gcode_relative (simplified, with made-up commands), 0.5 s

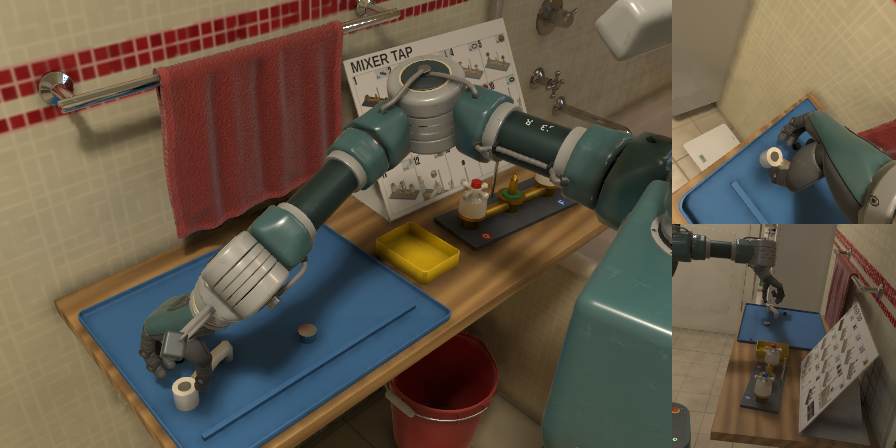R 545 126 56, 0 0 -100, 99 13 0, 41, tips 15 19 124, 24 76 125, 6 75 125, -10 40 66, -21 39 60. Base. Camera 49 486 698, 48 -67 -57, -81 -58 1

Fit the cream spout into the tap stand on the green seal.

G91 G1 X-0.2 Y0.2 Z-1.9 A0.0 B0.0 C0.0 S41.3
